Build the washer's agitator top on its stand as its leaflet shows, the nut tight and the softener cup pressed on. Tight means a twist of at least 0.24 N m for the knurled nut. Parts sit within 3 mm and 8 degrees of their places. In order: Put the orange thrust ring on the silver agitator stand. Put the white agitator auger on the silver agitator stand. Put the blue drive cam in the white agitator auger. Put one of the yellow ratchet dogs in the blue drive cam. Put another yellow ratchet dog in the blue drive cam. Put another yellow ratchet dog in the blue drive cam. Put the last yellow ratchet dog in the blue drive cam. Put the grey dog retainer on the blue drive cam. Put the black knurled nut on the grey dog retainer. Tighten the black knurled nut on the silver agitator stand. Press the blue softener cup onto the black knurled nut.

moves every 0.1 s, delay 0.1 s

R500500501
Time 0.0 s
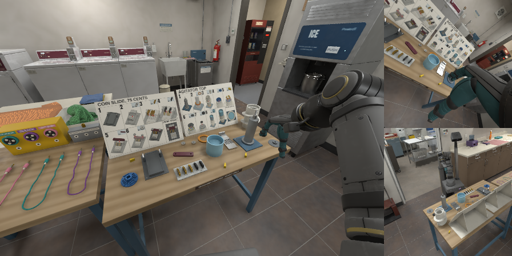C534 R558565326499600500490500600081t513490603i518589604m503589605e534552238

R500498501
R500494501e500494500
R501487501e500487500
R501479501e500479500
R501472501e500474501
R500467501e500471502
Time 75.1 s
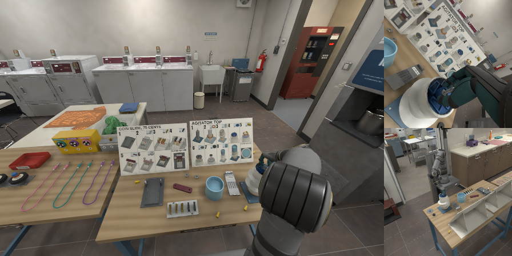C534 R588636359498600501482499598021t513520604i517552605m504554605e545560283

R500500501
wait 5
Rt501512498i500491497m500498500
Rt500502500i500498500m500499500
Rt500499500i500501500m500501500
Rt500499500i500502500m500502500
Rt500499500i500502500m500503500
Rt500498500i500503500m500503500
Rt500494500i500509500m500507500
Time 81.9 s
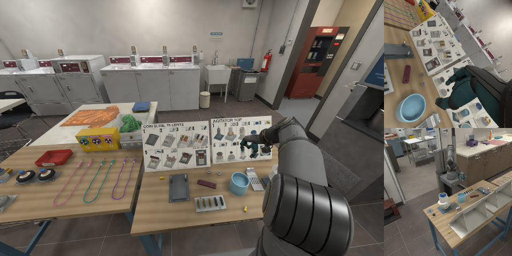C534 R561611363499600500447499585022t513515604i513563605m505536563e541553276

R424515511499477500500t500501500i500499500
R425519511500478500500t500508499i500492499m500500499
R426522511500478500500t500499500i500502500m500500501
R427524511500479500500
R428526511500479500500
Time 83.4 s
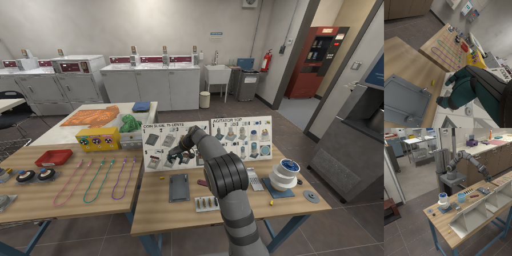C534 R478642376501600499401501513019t513518604i513562605m505536563e520569304

R454551508501481500500
R465549507501483501500
R476543505501486501500
R485536503501490501500
R492525502501493500500
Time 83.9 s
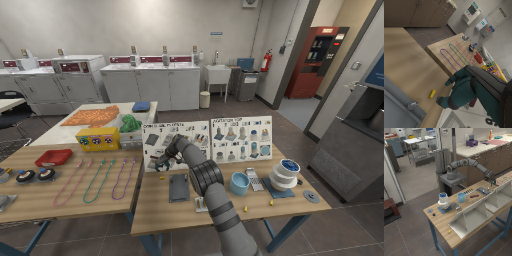C534 R460661379501600499401501488019t513518604i513562605m505536563e512590316

R496515501
hold
hold
hold
hold
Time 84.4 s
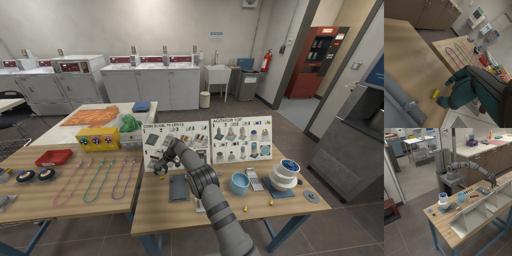C534 R458668379501600500402501482019t513518604i513562605m505536563e511596318

hold
hold
R502498500
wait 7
R500506498
R499512497499501501500
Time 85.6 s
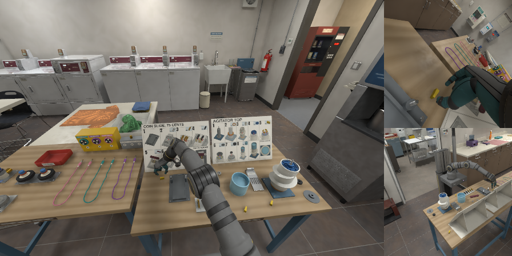C534 R458667379501600500402501482019t513518604i513562605m505536563e511596318

R499518497
R499519498
R500518499
R500515499
R500510500
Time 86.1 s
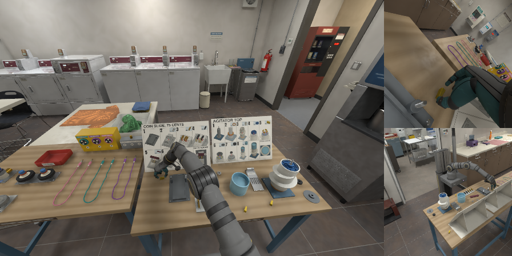C534 R458674378500600499401500483019t513518604i513562605m505536563e511598319

hold
hold
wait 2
Rt500502501i500499501
Rt500504501i500497501
Ri500496500
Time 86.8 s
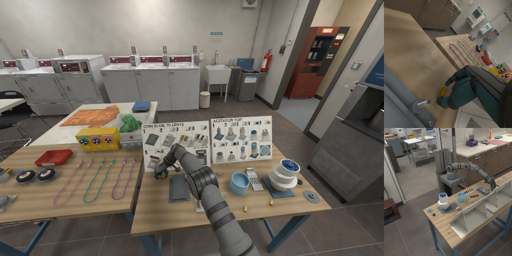C534 R458676378500600499401500483018t513518604i513562605m505536563e511600319

Rt500505500i500494500
Rt500506500i500494500
Ri500495500
Rt500502499i500497499
Rt500506498i500493498m500500498
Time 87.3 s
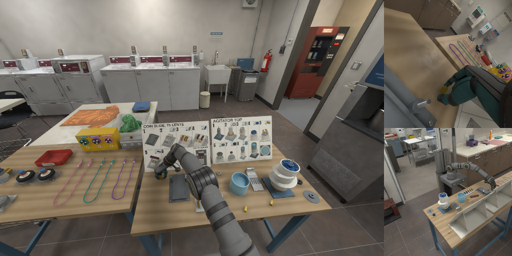C534 R458676378500600499401500483011t513523605i513557606m505536563e511600319

Rt501510497i501489497m500500497
Rt501511497
Rt501512497i502488497m500500497
hold
Rm500500497
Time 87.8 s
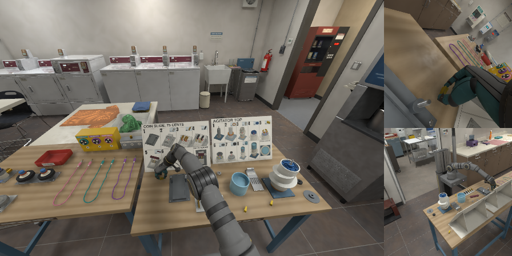C534 R458676378500600499401500483010t513524605i513555606m505536559e511600319

hold
hold
R501490499m500500497
R502479499500501500500e498486494
R506465499500504500500
R512454499500507500500m500501498
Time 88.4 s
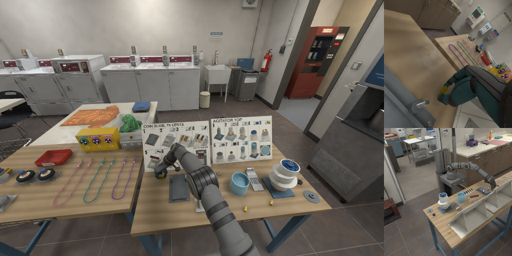C534 R458674378500600499401500483010t513523605i513555606m505537555e511599319

R522445499500511500500
R533440498500514500500
R545441497499516500500
R553445497499517500500
R560451497499518500500
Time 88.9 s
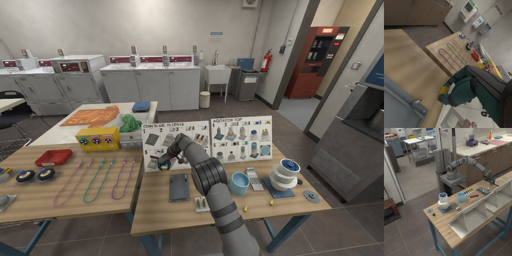C534 R466654378500600499400500497010t513523605i513555606m505538553e515581312

R563456496499518500500
R567460495499518500500
R570464494499517500500e523470471
R572466494499517500500
R574469494499517499500
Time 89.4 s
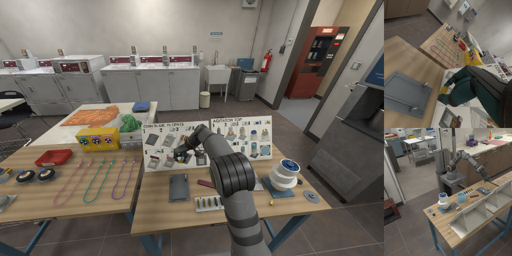C534 R490637376499600499402500521010t513523605i513555606m505538553e526565301

R574471494499517499500
R575473494499517499500
R575475494500517500500
R576475494500517500500
R576477494499517500500
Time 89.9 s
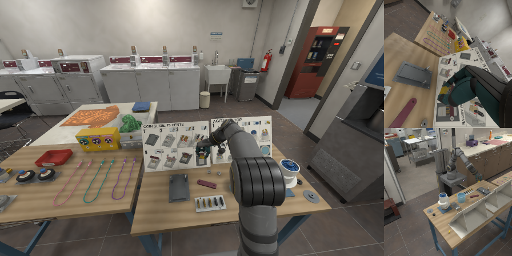C534 R518626374499600498410500543010t513523605i513555606m505538553e534558292

R576478495499517500500
R576479495499518500500
R576481495500518500500
R577484496500518500500
R577486496500517500500
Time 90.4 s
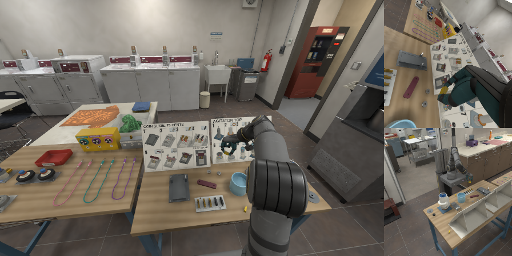C534 R547617371498600498422500563010t513524605i513555606m505538553e540557288

R577488496499517500500
R577488495499518500500e516510516
R578490495500518500500
R577492495500519499500
R578494495500519499500
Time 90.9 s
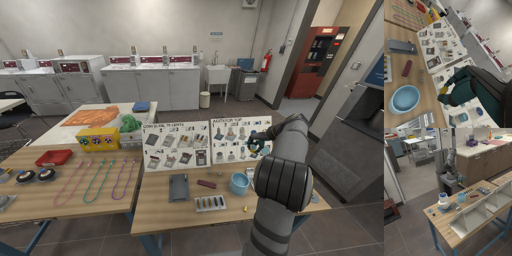C534 R577612370497600498439500579010t513524605i513555606m505538553e546559293

R578495494500519500500
R578497494500520500500
R578500493500521500500
R575506494500522500500
R570513495500522500500
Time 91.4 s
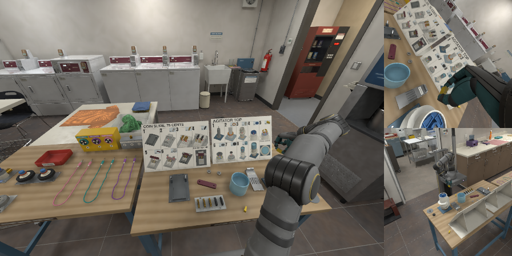C534 R607610367497600498462500592010t513524605i513555606m505538553e559567299

R556521496500521499500
R541528497500518499500
R524534498500513499500
R512536499
R504534500e496503506
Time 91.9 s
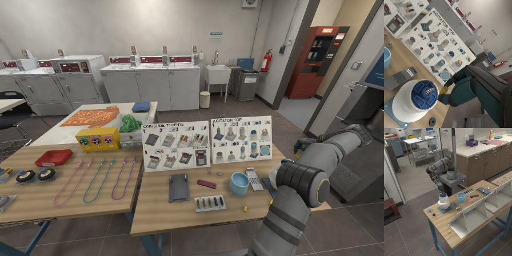C534 R628618366496600499487501599010t513524605i513555606m505538553e569575302

R501528500
R500518500
hold
hold
hold
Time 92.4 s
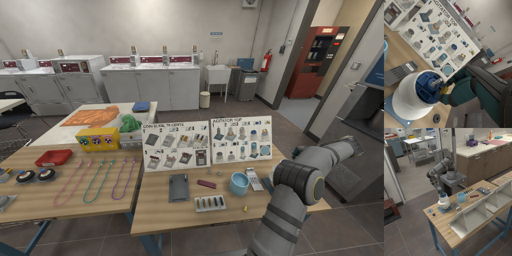C534 R629628366497600499489501599010t513524605i513555606m505538553e568576303

hold
hold
hold
hold
R499500501
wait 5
R499500500
R498501500501500499500
R498502500
R498503501502500498500
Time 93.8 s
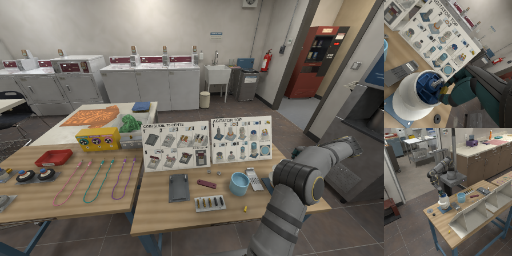C534 R629629366497600499489501599010t513524605i513555606m505538553e568576304

R498504500
R499504501
R499505500
R499505501
R500506501500499500500
